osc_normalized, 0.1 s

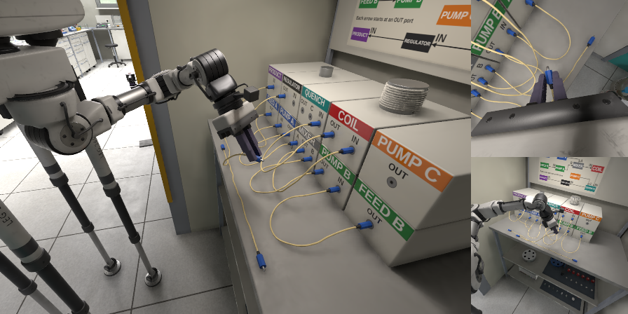R 713 90 157, 51 -17 -84, -31 -95 0, 14. Base. Camera 787 -355 454, -22 80 -56, 97 26 0

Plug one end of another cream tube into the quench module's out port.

[0.016, 0.117, 0.036, 0.002, -0.001, 0.167, 1.00, 0.000, 0.000, 0.000]
